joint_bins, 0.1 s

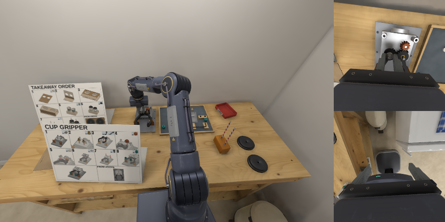R joints -39 18 -3 97 -16 77 41, 373 -49 254, 0 0 -100, 0 -100 0, 110. L joints 92 36 -38 67 35 67 -41, -129 709 72, 0 2 -100, 100 -3 0, 21. Torso joints 530. Base. Head 84 45. Camera -21 83 687, 7 70 -71, 99 -11 0

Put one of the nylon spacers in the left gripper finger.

128 128 128 128 128 128 128 255 128 127 128 129 128 127 128 1 128 128 128 128 128 128
